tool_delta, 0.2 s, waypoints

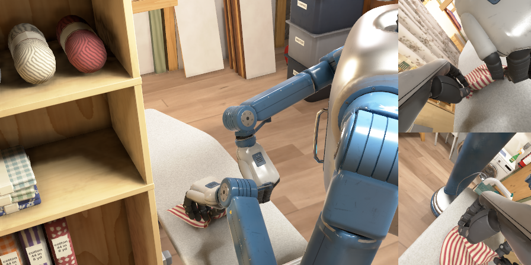R 144 1060 1257, -11 98 18, 53 21 -82, 0, tips 21 51 175, 30 68 177, 6 66 176, -18 70 173, -39 73 155. L -13 1063 1178, -11 98 18, 54 21 -82, 0, tips 26 -70 173, 30 -90 177, 6 -70 178, -18 -77 173, -39 -80 155. Camera 2028, -3 54 84, 100 5 0

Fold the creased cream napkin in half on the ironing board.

R512528510497499499500t502509497i499492497m500499499r500500500 L512529510499500500500t497492497i500504499m500505497r500499500l500500500
